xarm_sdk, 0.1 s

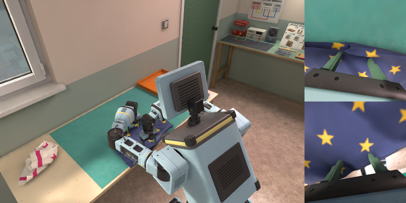R 414 118 23, 0 0 -100, -2 -100 0, 77. L 606 116 23, 0 0 -100, -3 -100 0, 78. Base. Camera -402 683 1091, 65 -48 -58, -61 -80 -2
right.set_servo_cartesian([413.7, 117.9, 23.4, -179.8, 0.1, -1.0])
right.set_gripper_position(598)
left.set_servo_cartesian([605.7, 115.8, 23.2, -179.9, -0.3, -1.5])
left.set_gripper_position(600)
base.move(0.0, 0.0, 0.0)

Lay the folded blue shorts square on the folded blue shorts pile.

right.set_servo_cartesian([413.7, 117.9, 19.5, -179.8, 0.1, -1.0])
left.set_servo_cartesian([605.7, 115.8, 18.9, -179.9, -0.2, -1.5])
